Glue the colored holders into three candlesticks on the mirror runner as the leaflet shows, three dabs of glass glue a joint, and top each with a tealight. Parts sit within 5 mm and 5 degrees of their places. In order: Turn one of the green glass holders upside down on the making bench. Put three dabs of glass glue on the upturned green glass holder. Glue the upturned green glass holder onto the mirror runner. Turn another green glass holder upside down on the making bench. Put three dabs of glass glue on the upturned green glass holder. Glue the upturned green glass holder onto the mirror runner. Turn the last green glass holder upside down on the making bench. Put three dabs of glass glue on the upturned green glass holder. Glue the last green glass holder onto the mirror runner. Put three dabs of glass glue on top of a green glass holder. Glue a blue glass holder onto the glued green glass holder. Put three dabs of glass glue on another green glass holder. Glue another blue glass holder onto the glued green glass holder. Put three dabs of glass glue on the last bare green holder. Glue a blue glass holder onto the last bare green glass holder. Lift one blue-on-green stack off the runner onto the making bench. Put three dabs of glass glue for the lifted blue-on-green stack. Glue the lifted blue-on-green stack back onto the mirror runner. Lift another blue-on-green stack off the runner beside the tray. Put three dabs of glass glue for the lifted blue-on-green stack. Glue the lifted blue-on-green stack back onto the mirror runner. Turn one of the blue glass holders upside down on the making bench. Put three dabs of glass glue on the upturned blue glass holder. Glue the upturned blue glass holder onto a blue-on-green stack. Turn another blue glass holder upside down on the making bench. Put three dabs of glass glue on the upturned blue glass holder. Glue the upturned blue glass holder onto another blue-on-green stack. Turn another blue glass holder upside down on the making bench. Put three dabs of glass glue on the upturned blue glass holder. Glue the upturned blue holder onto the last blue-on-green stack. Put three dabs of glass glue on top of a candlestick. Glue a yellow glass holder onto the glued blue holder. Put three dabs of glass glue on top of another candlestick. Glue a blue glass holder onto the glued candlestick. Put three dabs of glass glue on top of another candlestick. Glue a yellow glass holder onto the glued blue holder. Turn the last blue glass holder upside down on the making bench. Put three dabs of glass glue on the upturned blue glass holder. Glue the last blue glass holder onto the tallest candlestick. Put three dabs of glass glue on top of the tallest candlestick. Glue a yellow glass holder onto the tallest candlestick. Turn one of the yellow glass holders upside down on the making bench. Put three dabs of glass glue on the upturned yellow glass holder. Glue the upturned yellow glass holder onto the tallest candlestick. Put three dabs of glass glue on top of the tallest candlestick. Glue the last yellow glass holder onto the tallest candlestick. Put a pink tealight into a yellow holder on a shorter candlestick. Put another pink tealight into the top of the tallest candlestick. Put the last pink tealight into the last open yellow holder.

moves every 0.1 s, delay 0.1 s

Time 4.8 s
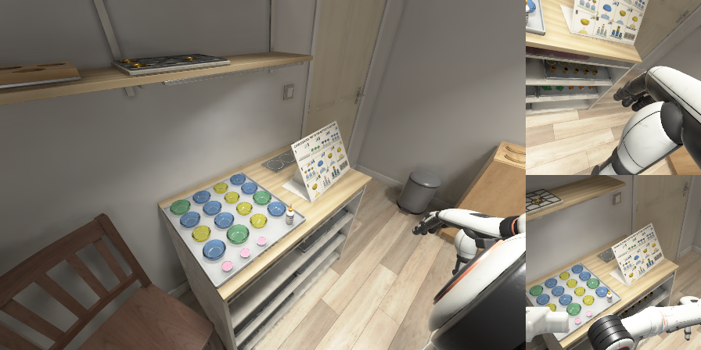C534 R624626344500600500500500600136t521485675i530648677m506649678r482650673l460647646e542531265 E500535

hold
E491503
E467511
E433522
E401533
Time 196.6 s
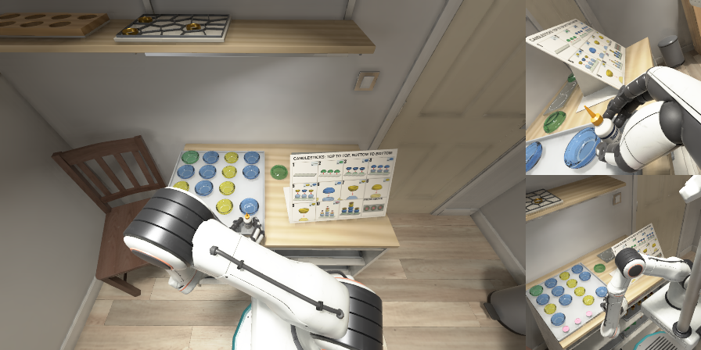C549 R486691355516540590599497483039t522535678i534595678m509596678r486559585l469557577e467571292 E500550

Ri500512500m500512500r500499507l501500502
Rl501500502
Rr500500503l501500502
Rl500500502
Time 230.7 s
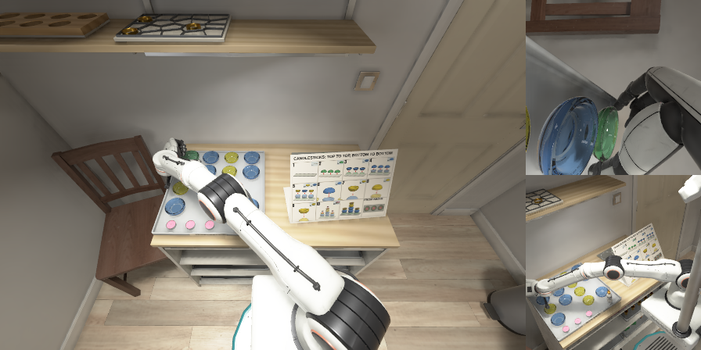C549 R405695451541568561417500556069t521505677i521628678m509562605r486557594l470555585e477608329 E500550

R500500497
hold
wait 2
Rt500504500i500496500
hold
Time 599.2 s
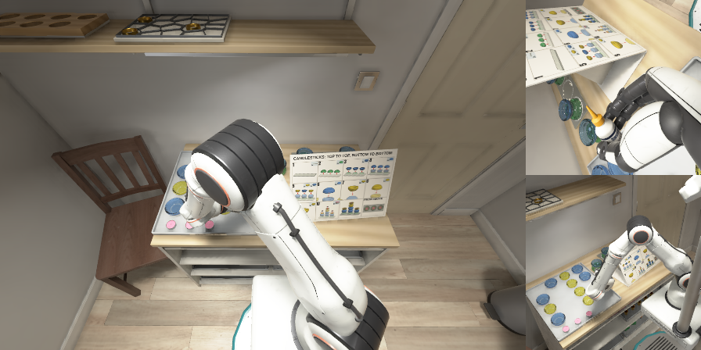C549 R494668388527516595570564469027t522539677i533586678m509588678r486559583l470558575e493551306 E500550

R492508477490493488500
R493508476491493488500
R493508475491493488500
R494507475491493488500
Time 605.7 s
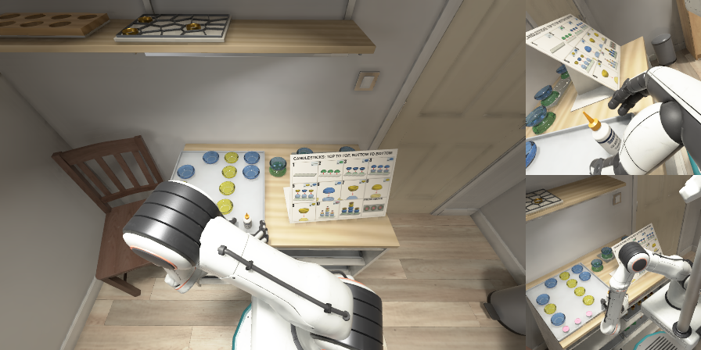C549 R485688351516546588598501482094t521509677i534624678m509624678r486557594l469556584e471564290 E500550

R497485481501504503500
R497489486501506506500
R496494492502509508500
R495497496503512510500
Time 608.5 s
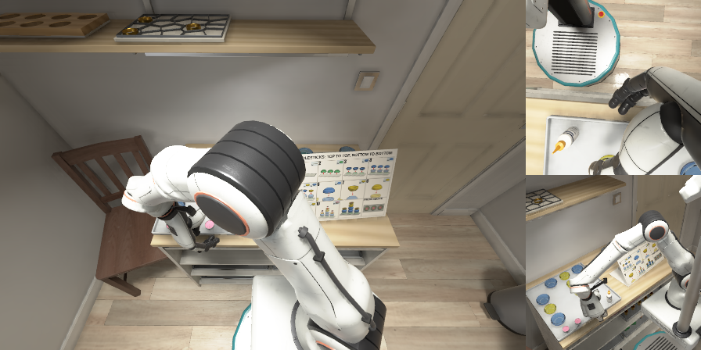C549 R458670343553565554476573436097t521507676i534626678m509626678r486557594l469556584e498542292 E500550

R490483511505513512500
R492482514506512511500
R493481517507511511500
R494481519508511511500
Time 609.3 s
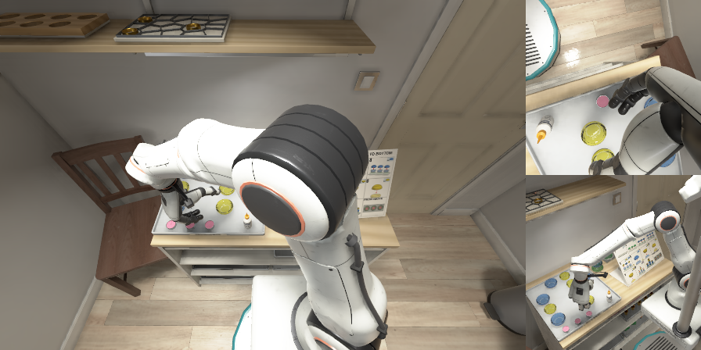C549 R451656357550570551436569467097t521507676i534626678m509626678r486557594l469556584e511535288 E500550

R517489521516497500500
R519493519516493497500
R520496517515491495500
R518498515514489494500
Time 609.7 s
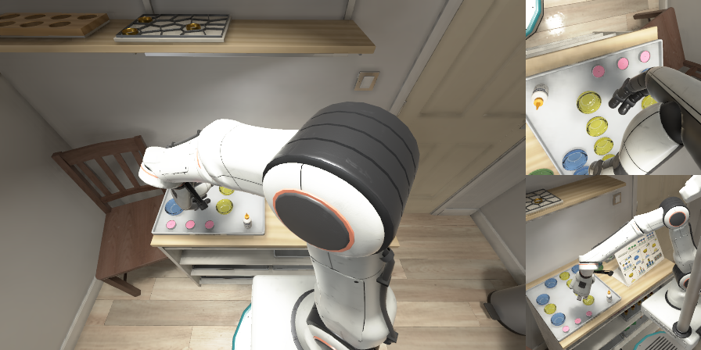C549 R458650368547558567435574482097t521507676i534626678m509626678r486557594l469556584e517532284 E500550

R517501512514488493500
R517503511514488493500
R516506510513488493500
R514509509511489494500
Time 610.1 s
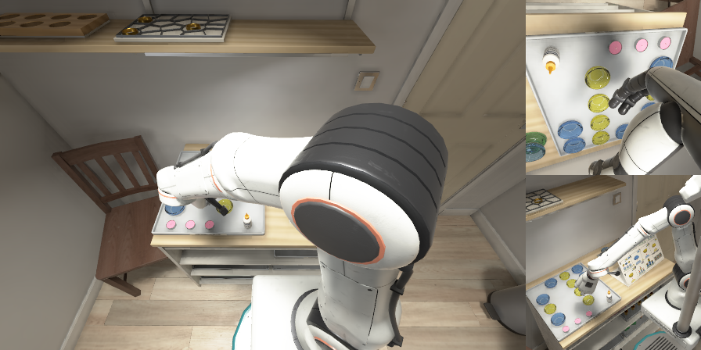C549 R465649375540539583445582488097t522507676i534626678m509626678r486557594l469556584e520530282 E500550

R512510507508492496500
R510508505506495498500
R506505503504497499500
R503502500502498499500
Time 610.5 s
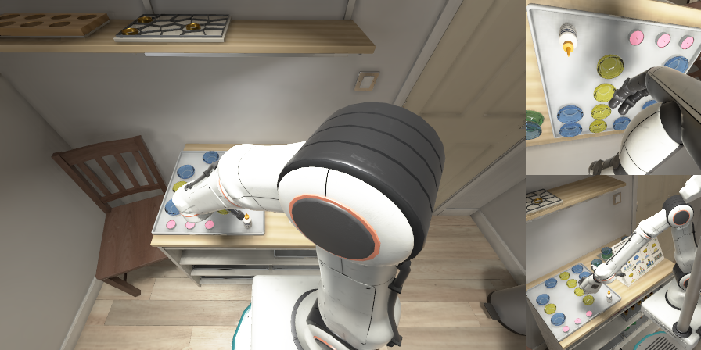C549 R469652379532526591450586493097t522507676i534626678m509626678r486557594l469556584e520531283 E500550

hold
hold
hold
R503502502500501501500
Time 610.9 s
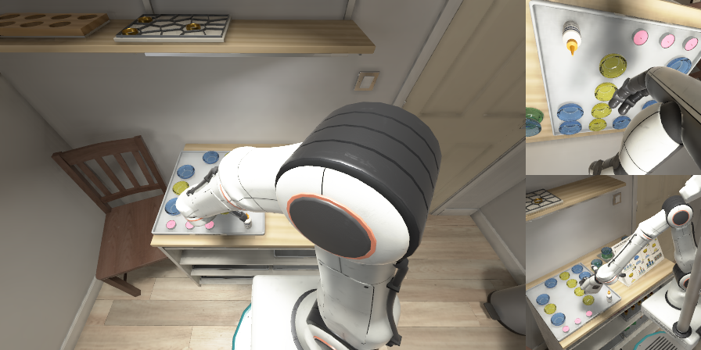C549 R469653379530524592451587494097t522507676i534626678m509626678r486557594l469556584e519531283 E500550

R505504504500503503500
R509506507500507506500
R512508510501510508500
R514510513501511509500
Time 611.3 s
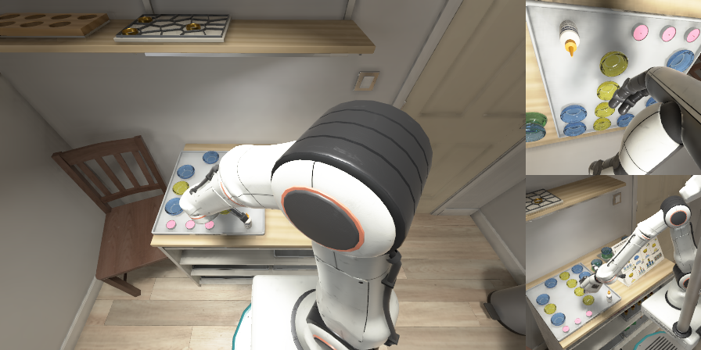C549 R472655382536526590445584498097t522507676i534626678m509626678r486557594l469556584e519531284 E500550

R514510513501513510500
R514507513501514510500
R512505512501514510500
R512505512501514511500
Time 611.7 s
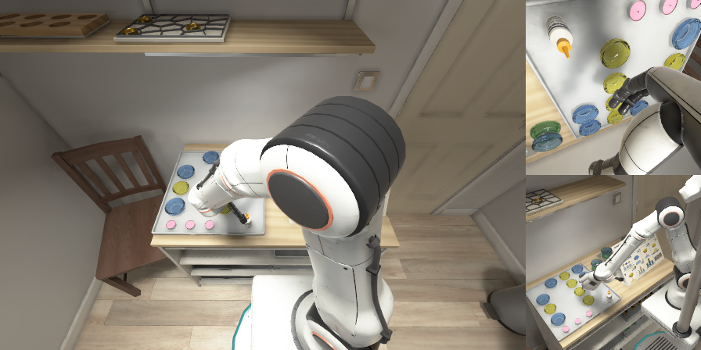C549 R479659387550531581435575512097t522507676i534626678m509626678r486557594l469556584e516533289 E500550

R512505511501514510500
R512503511501514510500
R511503510501514510500
R511503510501513510500
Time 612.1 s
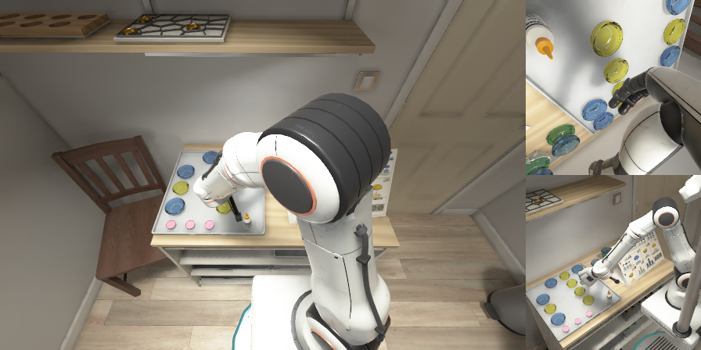C549 R484662392561539569428564528097t522507676i534626678m509626678r486557594l469556584e515534293 E500550

R511502511501514510500
R511503510501514510500
R510503510502514509500
R511503510502514509500
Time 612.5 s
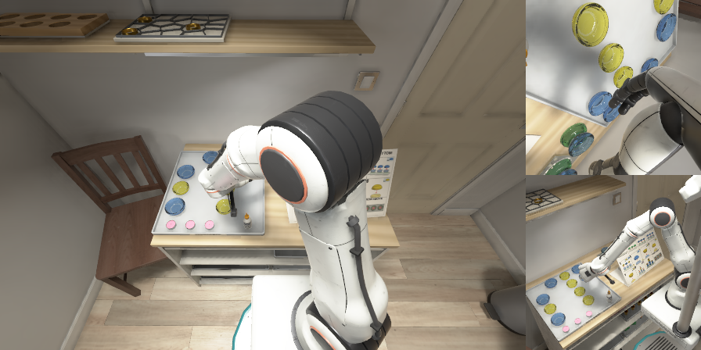C549 R489664396568547556427552545097t522507676i534626678m509626678r486557594l469556584e515536296 E500550

R511502511502514510500
R511502511502514510500
R511502510502514510500
R510501510502514509500
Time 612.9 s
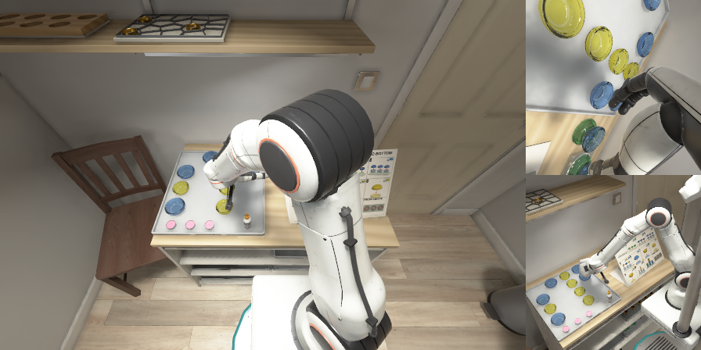C549 R494666400571557541432540562097t522507676i534626678m509626678r486557594l469556584e515537300 E500550

R510501510502514509500
R509501511502514509500
R509501511503514510500
R509500511504514510500
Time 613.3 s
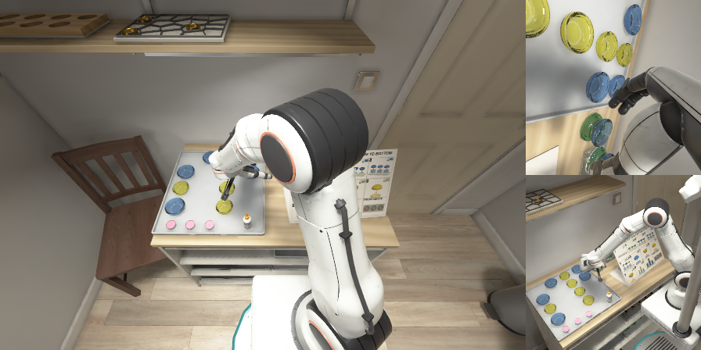C549 R498668404570566527443530576097t522507676i534626678m509626678r486557594l469556584e515539304 E500550

R510501510503514509500
R510501511503515509500
R510501512503515509500
R510500512503514509500
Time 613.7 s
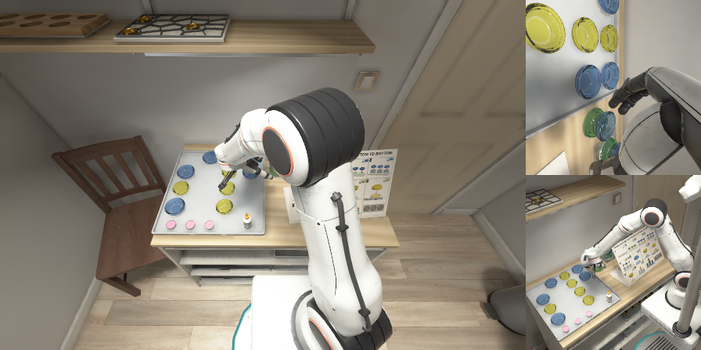C549 R501669409565575515458519589097t522507676i534626678m509626678r486557594l469556584e516540307 E500550

R510501510503514509500
R510500510503514509500
R510500511503514510500
R510500511504514510500
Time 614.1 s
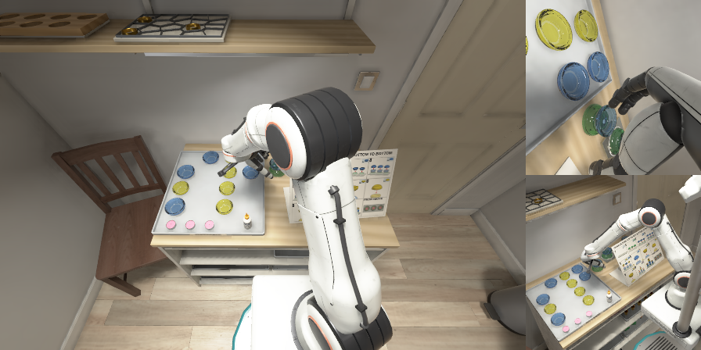C549 R505670413556583504477511597097t522507676i534626678m509626678r486557594l469556584e517542311 E500550

R511500511504514509500
R511499511504514508500
R511498512504515508500
R511498512504515509500
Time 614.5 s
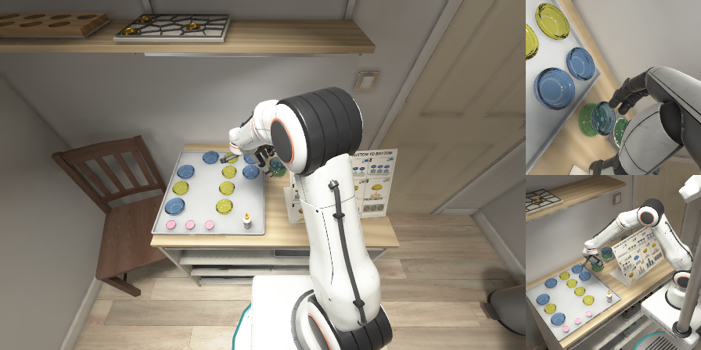C549 R508671418544590498498504600097t522507676i534626678m509626678r486557594l469556584e518543314 E500550

R511499511504515509500
R511499511504514508500
R511498511504514508500
R512497511504514509500
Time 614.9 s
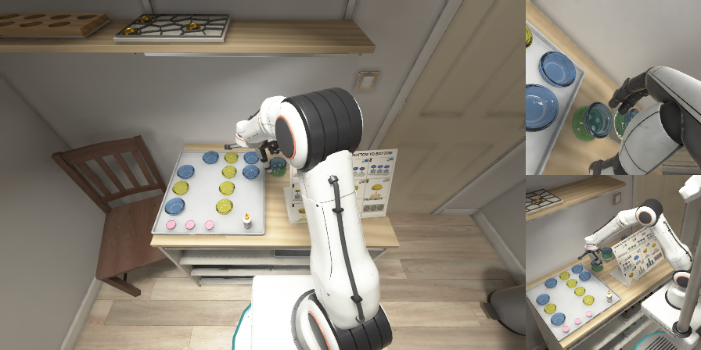C549 R512671423530595494521499598097t522507676i534626678m509626678r486557594l469556584e520545317 E500550

R512497511505514509500
R513498511504515508500
R512499511504515508500
R511499512504514508500
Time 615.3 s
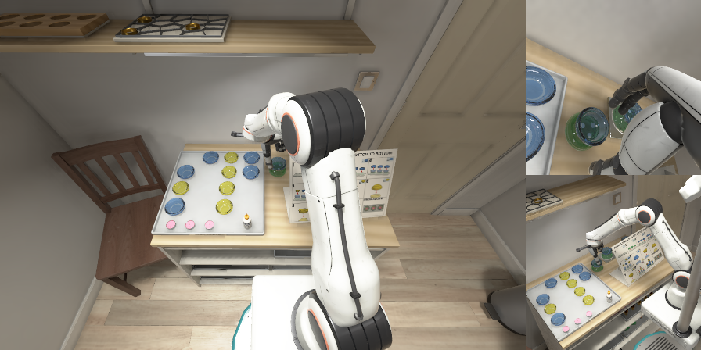C549 R516671429516599495543498590097t522507676i534626678m509626678r486557594l469556584e522547320 E500550

R511500511504514508500
R510502509504513507500
R508505507503510506500
R505510505502506504500
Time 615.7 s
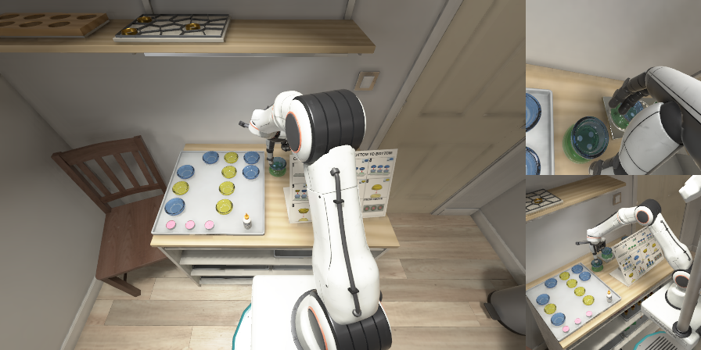C549 R520672434503600498560500580097t522507676i534626678m509626678r486557594l469556584e524549323 E500550

R504515502501504502500
R502516500
R501515499
R500511499
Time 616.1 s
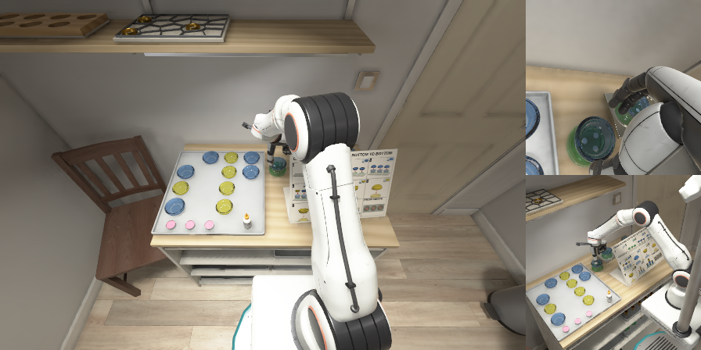C549 R521679435500600499564501576097t522507676i534626678m509626678r486557594l469556584e524552327 E500550

R500506499
hold
hold
hold
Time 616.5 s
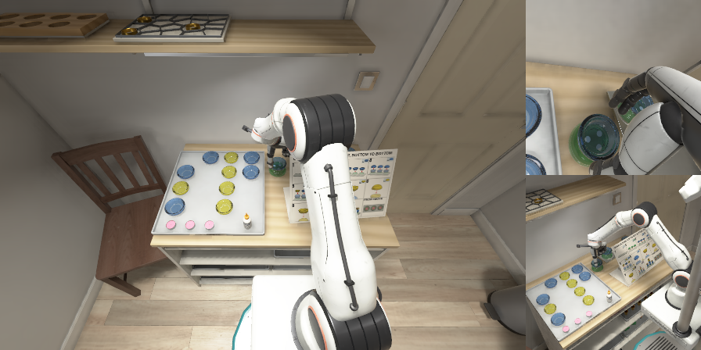C549 R520681435500600499564501577097t522507676i534626678m509626678r486557594l469556584e524553328 E500550

hold
R501503499
R501507499501500500500
R501511499
R500513499
R500512499
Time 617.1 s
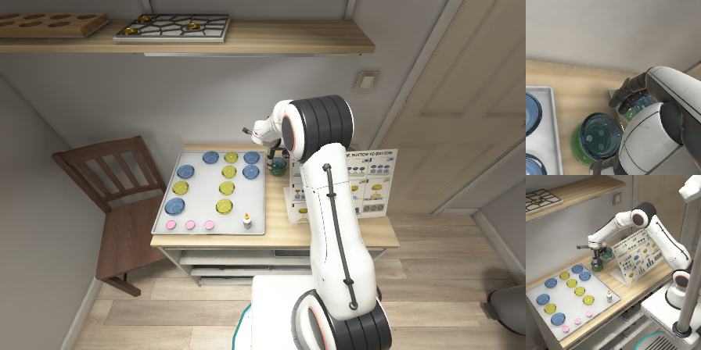C549 R520685435500600500564500577097t522507676i534626678m509626678r486557594l469556584e523554329 E500550

R501509499
R501505499
R501502499
R501501499
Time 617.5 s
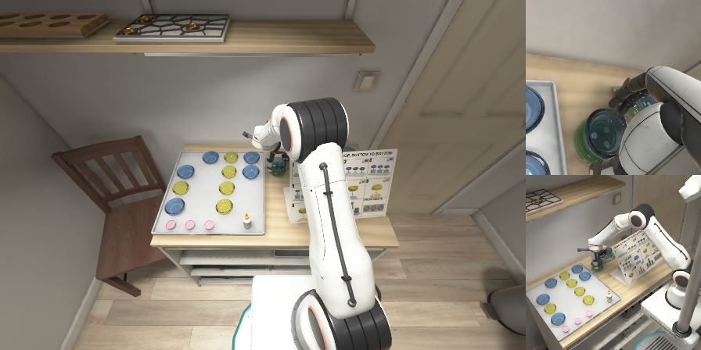C549 R520689435500600500564500577097t522507676i534626678m509626678r486557594l469556584e523557331 E500550

R501500499
hold
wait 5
Rt500507500i500493500m500495500
hold
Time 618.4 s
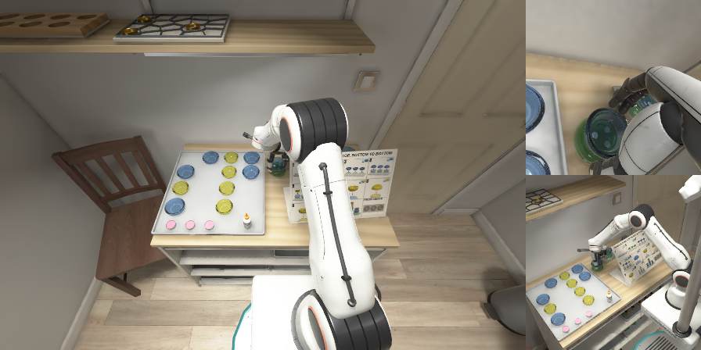C549 R520690435500600500564500577097t522507676i534626678m509626678r486557594l469556584e523557331 E500550

Rt500507500i500494500m500495500
Rt500505500i500494500m500495500
Rt499500500i500494500m500495500
Rt500499500i500499500m500495500
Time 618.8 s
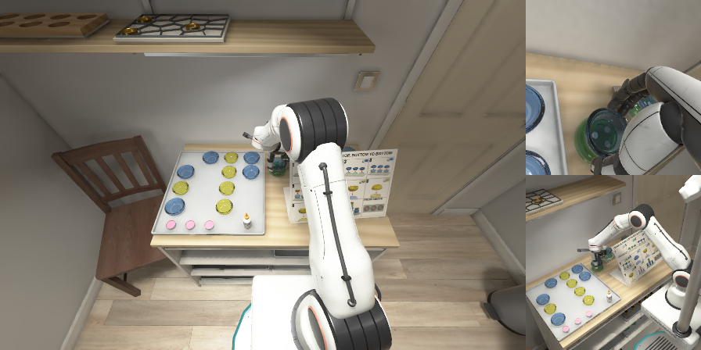C549 R520690435500600500564500577083t522514676i534618678m509619678r486557594l469556584e523557331 E500550

Rm500495500
R500499498m500495500
Rt500505500i499498500m500499500l501500500
Rt500512500i499494500m500497499r500501497l501500498
